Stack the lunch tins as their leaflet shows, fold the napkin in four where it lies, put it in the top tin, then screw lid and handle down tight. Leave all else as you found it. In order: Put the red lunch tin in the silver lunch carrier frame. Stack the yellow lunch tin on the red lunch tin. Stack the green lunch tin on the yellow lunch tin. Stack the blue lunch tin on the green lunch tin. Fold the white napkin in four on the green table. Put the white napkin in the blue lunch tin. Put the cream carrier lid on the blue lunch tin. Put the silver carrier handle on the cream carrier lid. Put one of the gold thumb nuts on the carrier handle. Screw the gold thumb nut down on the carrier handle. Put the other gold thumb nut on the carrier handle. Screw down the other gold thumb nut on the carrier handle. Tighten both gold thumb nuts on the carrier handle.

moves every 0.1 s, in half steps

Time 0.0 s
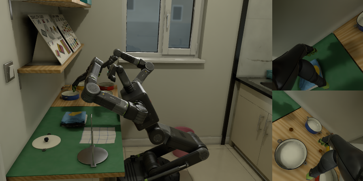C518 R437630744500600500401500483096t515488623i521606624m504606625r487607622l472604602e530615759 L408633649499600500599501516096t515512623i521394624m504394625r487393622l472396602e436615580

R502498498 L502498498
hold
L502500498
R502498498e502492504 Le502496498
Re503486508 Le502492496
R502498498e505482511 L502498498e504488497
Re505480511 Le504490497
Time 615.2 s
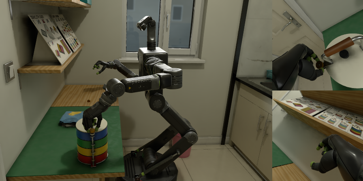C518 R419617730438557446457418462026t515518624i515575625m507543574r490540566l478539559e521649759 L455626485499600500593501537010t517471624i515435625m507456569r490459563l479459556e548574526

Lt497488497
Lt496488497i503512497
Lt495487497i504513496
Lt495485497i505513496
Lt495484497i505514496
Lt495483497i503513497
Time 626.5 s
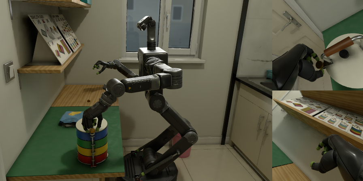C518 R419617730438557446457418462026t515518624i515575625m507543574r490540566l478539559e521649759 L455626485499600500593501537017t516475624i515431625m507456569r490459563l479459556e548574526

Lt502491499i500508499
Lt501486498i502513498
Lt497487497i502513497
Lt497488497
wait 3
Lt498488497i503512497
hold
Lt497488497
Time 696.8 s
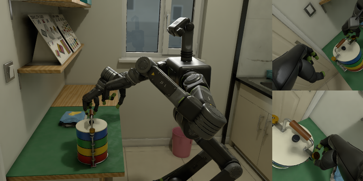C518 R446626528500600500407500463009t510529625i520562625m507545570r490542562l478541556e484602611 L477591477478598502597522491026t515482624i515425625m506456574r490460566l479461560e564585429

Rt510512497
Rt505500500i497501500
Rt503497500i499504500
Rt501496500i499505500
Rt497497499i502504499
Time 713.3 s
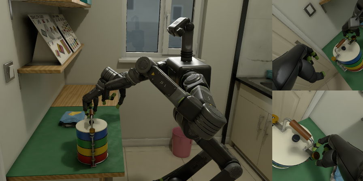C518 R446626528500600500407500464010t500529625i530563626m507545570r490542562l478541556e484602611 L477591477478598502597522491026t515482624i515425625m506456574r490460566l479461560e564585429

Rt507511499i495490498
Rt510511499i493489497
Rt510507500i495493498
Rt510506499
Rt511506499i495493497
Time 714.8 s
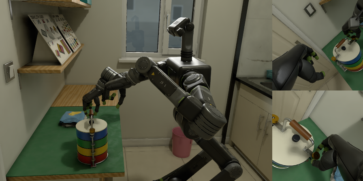C518 R446626528500600500407500464015t516526625i515567625m507545570r490542562l478541556e484602611 L477591477478598502597522491026t515482624i515425625m506456574r490460566l479461560e564585429

R502498502t488501500i510499500
Rt485506500i515494500
Rt487508499i512492499
Rt496509499i505492499
Rt504510499i497490498
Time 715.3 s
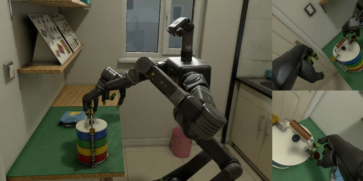C518 R446626528500600500407500464008t499531625i531562625m507545570r490542562l478541556e484602611 L477591477478598502597522491026t515482624i515425625m506456574r490460566l479461560e564585429

Rt509511499i493489497
Rt510507500i494492498
Rt510507500i495493498
Rt510506499i495493497
Rt511507498i495493497
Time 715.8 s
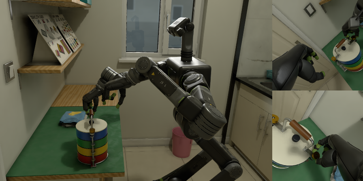C518 R446626528500600500407500464003t502534625i527558625m507545570r490542562l478541556e484602611 L477591477478598502597522491026t515482624i515425625m506456574r490460566l479461560e564585429

Rt512507498i494493497
Rt512508498i494493497
Rt512509497i494492496
Rt512511497i495491497
hold
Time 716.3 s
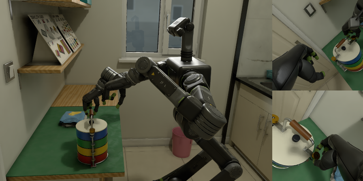C518 R446626528500600500407500463010t510529625i519563625m507545570r490542562l478541556e484602611 L477591477478598502597522491026t515482624i515425625m506456574r490460566l479461560e564585429

Rt505500500i497501500
Rt502497500i498503500
Rt502495500i499505500
Rt497497500i502503500
Rt491500500i509501500
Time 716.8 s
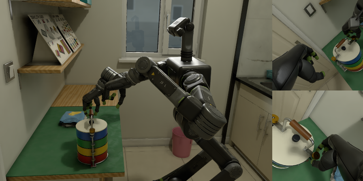C518 R446626528500600500407500464017t516525625i515568626m507545570r490542562l478541556e484602611 L477591477478598502597522491026t515482624i515425625m506456574r490460566l479461560e564585429

Rt485504500i514496500
Rt485508499i514493499
Rt492508499i507492499
Rt501510500i499491499
Rt508511500i494489498
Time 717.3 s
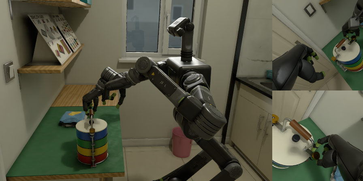C518 R446626528500600500407500464004t499534624i530559625m507545570r490542562l478541556e484602611 L477591477478598502597522491026t515482624i515425625m506456574r490460566l479461560e564585429

Rt509511499i493489497
Rt510507499i495493497
Rt510506499
Rt511506499i495493497
Rt512507498i495494497
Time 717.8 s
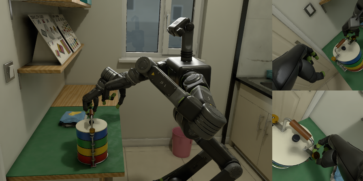C518 R446626528500600500407500464004t503533625i526558625m507545570r490542562l478541556e484602611 L477591477478598502597522491026t515482624i515425625m506456574r490460566l479461560e564585429

Rt513508498i494493497
Rt513509497i494493497
Rt512510497i494491497
Rt510511497i495490497
Rt508512497
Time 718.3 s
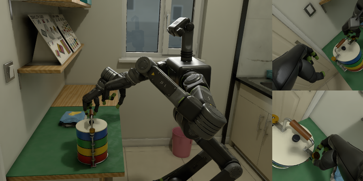C518 R446626528500600500407500463010t513529625i517563626m507545570r490542562l478541556e484602611 L477591477478598502597522491026t515482624i515425625m506456574r490460566l479461560e564585429

Rt503498500i498502500
Rt502495500i499505500
Rt500496499i501505499
Rt494498499i506502499
Rt487502500i512498500
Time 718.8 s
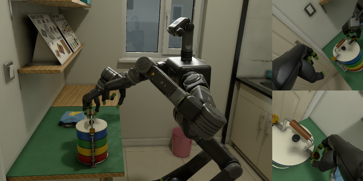C518 R446626528500600500407500464017t514525624i517568625m507545570r490542562l478541556e484602611 L477591477478598502597522491026t515482624i515425625m506456574r490460566l479461560e564585429

Rt484507500i514494500
Rt488509500i510492500
Rt497509499i503491499
Rt505510499i496490498
Rt510511499i494489497
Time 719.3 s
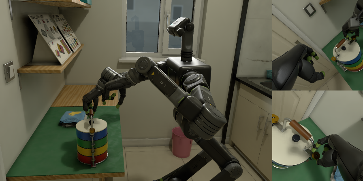C518 R446626528500600500407500464002t500535624i530557624m507545570r490542562l478541556e484602611 L477591477478598502597522491026t515482624i515425625m506456574r490460566l479461560e564585429

Rt511507500i495493498
Ri495493498
Rt510506499i494493497
Rt511507498i494493497
Rt512507498i494493497
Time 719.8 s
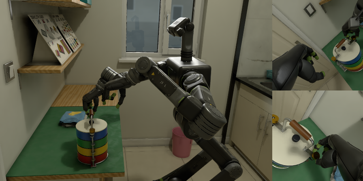C518 R446626528500600500407500464004t503533625i526559625m507545570r490542562l478541556e484602611 L477591477478598502597522491026t515482624i515425625m506456574r490460566l479461560e564585429

Rt513508498i494493497
Rt512510497i494492496
Rt511511497i495491497
Rt509512497
Rt505499500i498501500
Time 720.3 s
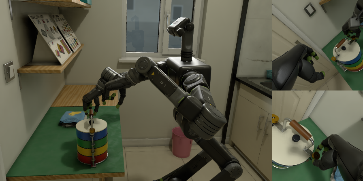C518 R446626528500600500407500464011t514529625i516564625m507545570r490542562l478541556e484602611 L477591477478598502597522491026t515482624i515425625m506456574r490460566l479461560e564585429

R502498502t503496500i499504500
Rt501495499i499505499
Rt496497500i503503500
Rt489501500i510500500
Rt484505500i514495500
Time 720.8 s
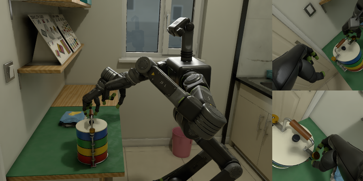C518 R446626528500600500407500464017t512525625i519568625m507545570r490542562l478541556e484602611 L477591477478598502597522491026t515482624i515425625m506456574r490460566l479461560e564585429

Rt486508500i513492500
Rt494509499i506492499
Rt503510499i498490498
Rt509512499i494489498
Rt510507500i494492498
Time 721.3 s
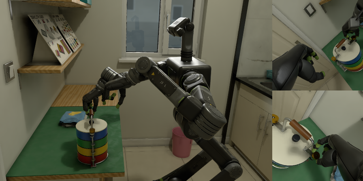C518 R446626528500600500407500464002t500535624i530557624m507545570r490542562l478541556e484602611 L477591477478598502597522491026t515482624i515425625m506456574r490460566l479461560e564585429

Rt510507500
Rt510506499i495493497
Rt511507498i495494497
Rt512507498i494494497
Rt512508498i493493497
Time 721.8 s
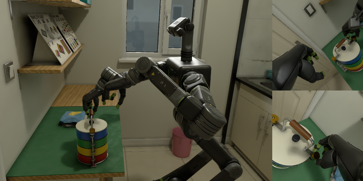C518 R446626528500600500407500464006t505532625i525560625m507545570r490542562l478541556e484602611 L477591477478598502597522491026t515482624i515425625m506456574r490460566l479461560e564585429

Rt512509497i493492497
Rt512510497
Ri497490497
Rt505500500i497501500
Rt503498500i498503500
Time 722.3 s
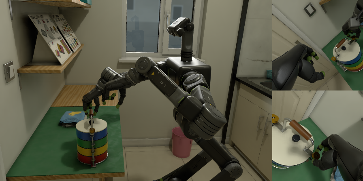C518 R446626528500600500407500464011t514529625i516563626m507545570r490542562l478541556e484602611 L477591477478598502597522491026t515482624i515425625m506456574r490460566l479461560e564585429

Rt502496499i499505499
Rt499497499i502504499
Rt492499500i507501500
Rt486503500i513497500
Rt484507500i514493500
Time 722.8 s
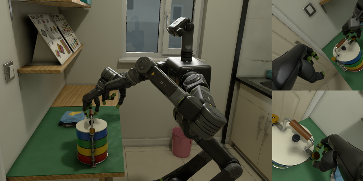C518 R446626528500600500407500464017t511525624i520568625m507545570r490542562l478541556e484602611 L477591477478598502597522491026t515482624i515425625m506456574r490460566l479461560e564585429

Rt490508500i509492500
Rt499509500i501491499
Rt507511499i495489498
Rt509511499i493489497
Rt510507500i495493498
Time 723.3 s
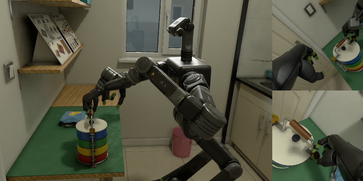C518 R446626528500600500407500464001t501535625i529557625m507545570r490542562l478541556e484602611 L477591477478598502597522491026t515482624i515425625m506456574r490460566l479461560e564585429

Rt510506499i495493497
Rt511506499i495494497
Rt511507498i494494497
Rt512508498i494493497
Rt512509497i494493497
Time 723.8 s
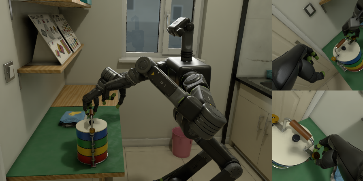C518 R446626528500600500407500464006t505532625i524560625m507545570r490542562l478541556e484602611 L477591477478598502597522491026t515482624i515425625m506456574r490460566l479461560e564585429

Rt512510497i494492497
Rt511511497
Rt509512497
Rt504499500i498502500
Rt502496500i498505500
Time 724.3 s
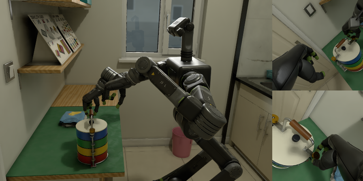C518 R446626528500600500407500464011t515529625i516564625m507545570r490542562l478541556e484602611 L477591477478598502597522491026t515482624i515425625m506456574r490460566l479461560e564585429

Rt501496499
Rt495497499i504503499
Rt488501500i511499500
R502498502t484506500i515494500
Rt487508500i513492500
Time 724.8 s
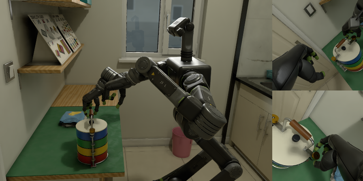C518 R446626528500600500407500464016t507525625i523567625m507545570r490542562l478541556e484602611 L477591477478598502597522491026t515482624i515425625m506456574r490460566l479461560e564585429

Rt496509500i505491499
Rt504510499i497490498
Rt509512499i493489497
Rt510507500
Rt510506500i495493498
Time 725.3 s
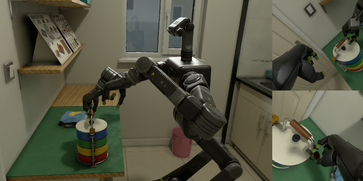C518 R446626528500600500407500464001t501535625i529557625m507545570r490542562l478541556e484602611 L477591477478598502597522491026t515482624i515425625m506456574r490460566l479461560e564585429

Rt510506499i494494498
Rt511507498i494494497
Rt512507498i494494497
Rt512508497i494493496
Rt512509497i494492497
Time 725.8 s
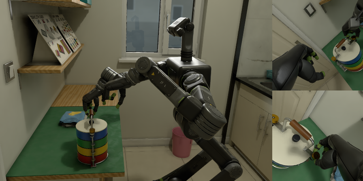C518 R446626528500600500407500464008t507531625i523561625m507545570r490542562l478541556e484602611 L477591477478598502597522491026t515482624i515425625m506456574r490460566l479461560e564585429

Rt511511497i494491497
Rt510512497
Rt504500500i497501500
Rt502497500i499503500
Rt501495500i499505500
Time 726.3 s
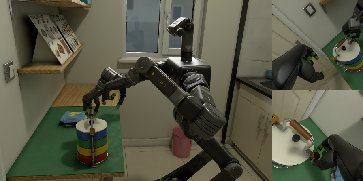C518 R446626528500600500407500464012t515528625i515565626m507545570r490542562l478541556e484602611 L477591477478598502597522491026t515482624i515425625m506456574r490460566l479461560e564585429

Rt498497500i503503500
Rt491500500i509501500
Rt486504500i514496500
Rt485508499i513493499
Rt492508499i507492499
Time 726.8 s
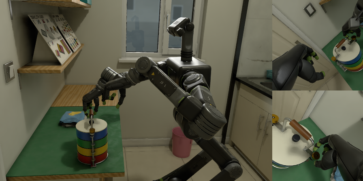C518 R446626528500600500407500464014t504527625i527566626m507545570r490542562l478541556e484602611 L477591477478598502597522491026t515482624i515425625m506456574r490460566l479461560e564585429

Rt501510500i500491499
Rt508511500i495489498
Rt509511499i493489497
Rt510507500i495493498
Rt510506499i495493497
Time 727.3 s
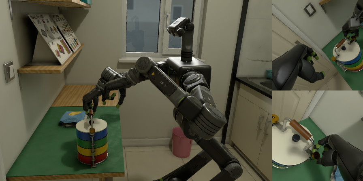C518 R446626528500600500407500464001t501535625i528558625m507545570r490542562l478541556e484602611 L477591477478598502597522491026t515482624i515425625m506456574r490460566l479461560e564585429

Rt511506499i495493497
Rt512507498i494493497
Rt512508497i493493496
Rt512509497i493493497
Rt512510497i494491497
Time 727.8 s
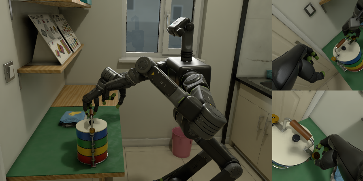C518 R446626528500600500407500463009t508530625i521562625m507545570r490542562l478541556e484602611 L477591477478598502597522491026t515482624i515425625m506456574r490460566l479461560e564585429

Rt511511497
hold
R502498502t503498500i498502500
Rt501495500i498505500
Rt499496499i500505499
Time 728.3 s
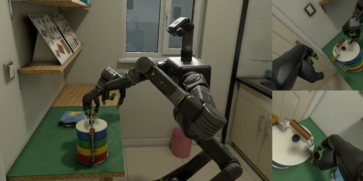C518 R446626528500600500407500464014t516527625i515566626m507545570r490542562l478541556e484602611 L477591477478598502597522491026t515482624i515425625m506456574r490460566l479461560e564585429

Rt494498499i506502499
Rt487502500i512498500
Rt485507500i515494500
Rt489509500i511492500
Rt497509500i503491499
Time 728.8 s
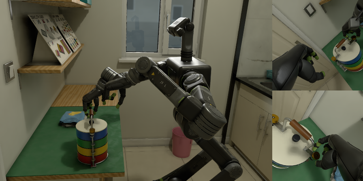C518 R446626528500600500407500464009t500530624i531563625m507545570r490542562l478541556e484602611 L477591477478598502597522491026t515482624i515425625m506456574r490460566l479461560e564585429

Rt505510499i496490498
Rt509511499i493489497
Rt510507500i494493498
Rt510506500
Rt510507499i495493497
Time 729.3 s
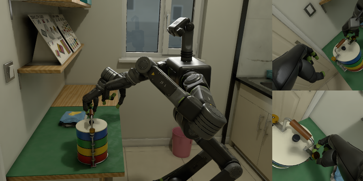C518 R446626528500600500407500464003t502534625i527558625m507545570r490542562l478541556e484602611 L477591477478598502597522491026t515482624i515425625m506456574r490460566l479461560e564585429

Rt511507498i495493497
Rt512507498i494493497
Rt513508497i494493496
Rt513510497i494492497
Ri495491497
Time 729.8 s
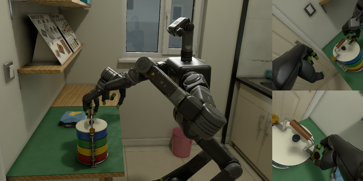C518 R446626528500600500407500464009t510529625i520562625m507545570r490542562l478541556e484602611 L477591477478598502597522491026t515482624i515425625m506456574r490460566l479461560e564585429

Rt509512497
Rt504499500i497501500
Rt502496500i498504500
Rt501495499i499505499
Rt496497499i503503499
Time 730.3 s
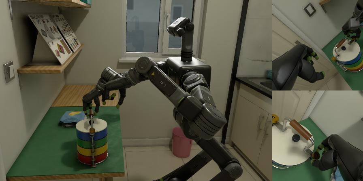C518 R446626528500600500407500464015t516526625i515567625m507545570r490542562l478541556e484602611 L477591477478598502597522491026t515482624i515425625m506456574r490460566l479461560e564585429

R502498502t490501500i510500500
Rt485505500i514495500
Rt486508500i513492500
Rt494509500i506492500
Rt502510500i498491499
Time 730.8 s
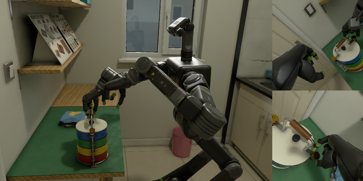C518 R446626528500600500407500464007t499531625i531561625m507545570r490542562l478541556e484602611 L477591477478598502597522491026t515482624i515425625m506456574r490460566l479461560e564585429

Rt509511499i494489497
Rt510507500i494491498
Rt510506500i495493498
Rt510506499
Rt511507498i495493496
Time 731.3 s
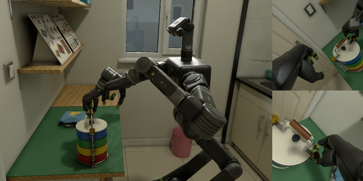C518 R446626528500600500407500464003t503534625i527558626m507545570r490542562l478541556e484602611 L477591477478598502597522491026t515482624i515425625m506456574r490460566l479461560e564585429

Rt511507498i494494497
Rt512508497i493493496
Rt512509497i493492497
Rt512510497i495491497
Ri497490497
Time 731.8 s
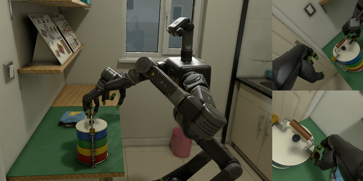C518 R446626528500600500407500463010t511529625i518563625m507545570r490542562l478541556e484603611 L477591477478598502597522491026t515482624i515425625m506456574r490460566l479461560e564585429

Rt505500500i497501500
Rt503498500i498503500
Rt502496500i499505500
Rt498497499i501504499
Rt492499500i507501500
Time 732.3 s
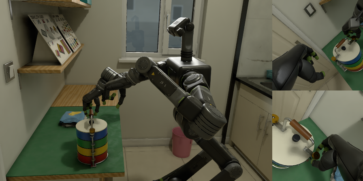C518 R446626528500600500407500464016t516525625i515568625m507545570r490542562l478541556e484603611 L477591477478598502597522491026t515482624i515425625m506456574r490460566l479461560e564585429

Rt486503500i513497500
Rt485507500i515493500
Rt490508500i509492500
Rt499509500i501491499
Rt507511499i495489497
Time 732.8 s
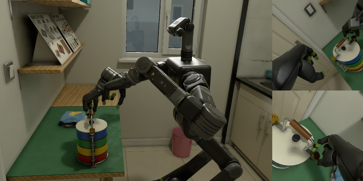C518 R446626528500600500407500464004t499533625i531559625m507545570r490542562l478541556e484602611 L477591477478598502597522491026t515482624i515425625m506456574r490460566l479461560e564585429

Rt510511499i493489497
Rt510507500i495493498
Rt510506499
Rt511506499i495494497
Rt511507498i494494497
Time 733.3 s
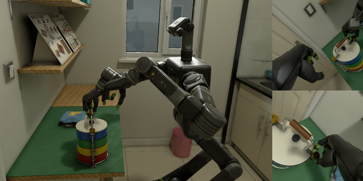C518 R446626528500600500407500464003t503533625i527558625m507545570r490542562l478541556e484602611 L477591477478598502597522491026t515482624i515425625m506456574r490460566l479461560e564585429

Rt512508498i493494497
Rt512509497i493493497
Rt512510497i494492497
Rt511511496i496490496
Ri498490497
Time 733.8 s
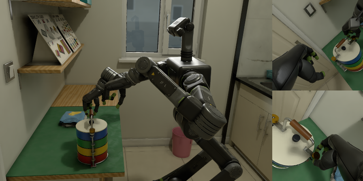C518 R446626528500600500407500463010t513529625i517563625m507545570r490542562l478541556e484603611 L477591477478598502597522491026t515482624i515425625m506456574r490460566l479461560e564585429

Rt504499500i498502500
Rt502496500i499505500
Rt500496500
Rt495497500i505503500
Rt488501500i511499500
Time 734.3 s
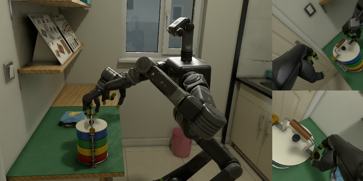C518 R446626528500600500407500464016t516525625i515568625m507545570r490542562l478541556e484603611 L477591477478598502597522491026t515482624i515425625m506456574r490460566l479461560e564585429

Rt484506500i514494500
Rt487508500i512492500
Rt495509499i504492499
Rt504511499i497490498
Rt509512499i493489497
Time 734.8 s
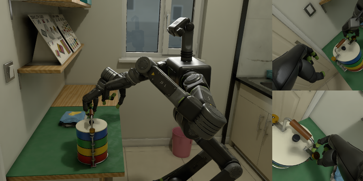C518 R446626528500600500407500464002t500535624i530558625m507545570r490542562l478541556e484602611 L477591477478598502597522491026t515482624i515425625m506456574r490460566l479461560e564585429

Rt511507500
Ri495493498
Rt510506499i495493497
Rt511506498i495493497
Rt512507498i494493497
